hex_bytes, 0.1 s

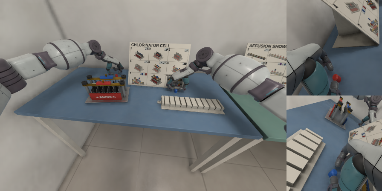R 225 402 530, 0 100 -1, -99 0 16, 17, tips 24 32 134, 25 84 135, 8 54 93. L -234 395 745, 0 100 0, -84 0 -54, 19, tips 24 -31 133, 25 -86 135, 9 -54 93. Camera 419, 0 65 76, 100 0 0

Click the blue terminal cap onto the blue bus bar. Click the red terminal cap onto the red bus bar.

7FD7FB81A800800800DB28008008008008008008008008007FE800823800800800D75800800800800800800800800800
